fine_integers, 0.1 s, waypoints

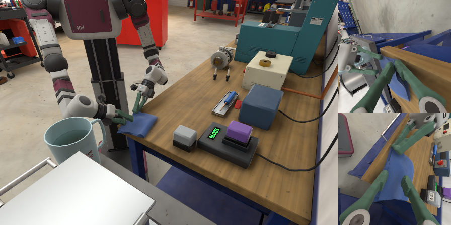R 431 110 914, -29 71 -64, 40 70 59, 34. L 351 158 899, 61 -50 -61, -52 32 -79, 2. Camera 1132 156 1453, -79 16 -59, 20 98 0
43071,11048,91435,-3785,-24849,-10079,3381,35125,15755,89946,-11830,22536,-11481,214

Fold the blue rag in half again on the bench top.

43301,10903,91222,-3821,-24708,-10126,3401,35125,15805,89631,-12036,22572,-11509,0
